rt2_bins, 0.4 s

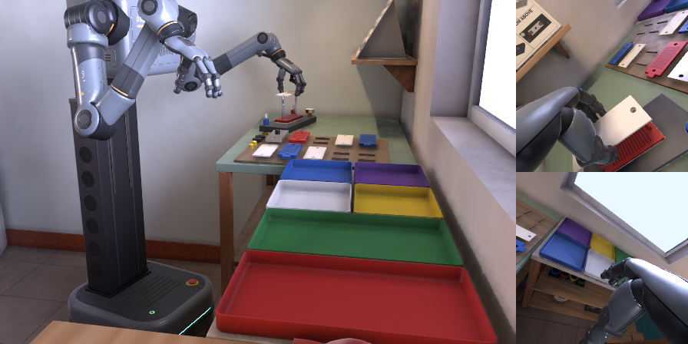R 453 -247 1042, 0 0 -100, 100 0 0, 96, tips 17 -13 122, 29 106 123, 6 107 125, -18 107 121. L 341 553 943, 0 1 -100, -100 0 0, 51, tips 17 -12 124, 27 -79 125, 6 -80 125, -13 -42 57. Base. Camera 1195 -1297 1198, -46 85 -28, 88 48 0

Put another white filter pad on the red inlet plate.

0 128 128 128 128 128 128 0 128 128 128 128 128 128 128 128 128 128 128 128 128 128 121 130 128 128 159 128 128 128 128 128 128 128 128 128 128 128 128 128 128 128
